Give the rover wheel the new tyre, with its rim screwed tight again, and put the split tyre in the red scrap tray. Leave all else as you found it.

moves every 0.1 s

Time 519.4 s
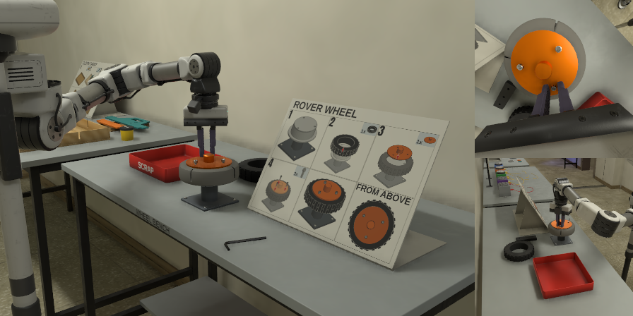C514 R482581566500600500400500505016e414537623

R500500500500562500500e500501500
R500500500500562500500e499499500
R500500500501562500500
R500499500501562500500e501498499
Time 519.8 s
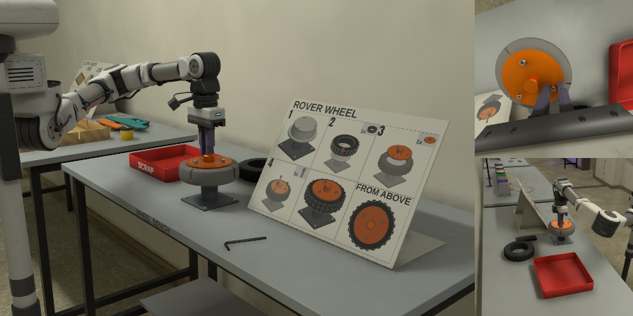C514 R482581566500600500451500587016e413537623

R500500500501562500500e501498499
R500500501501562500500
R500500500500553500500
R500500500500530500500
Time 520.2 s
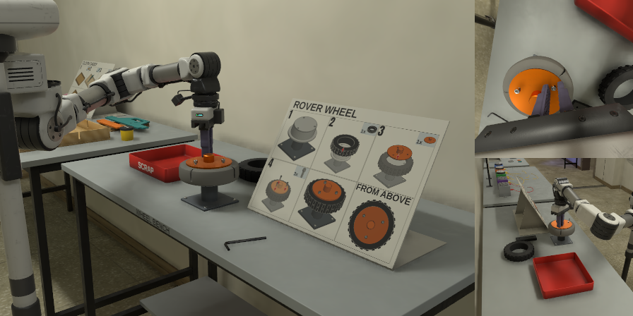C514 R482581566500600500522500597016e414540623

hold
hold
hold
R500501500500500500484
hold
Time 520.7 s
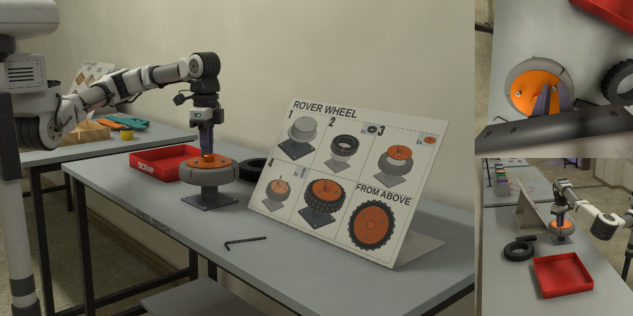C514 R482581566500600500531500595016e415540623

R500500500
hold
hold
hold
hold
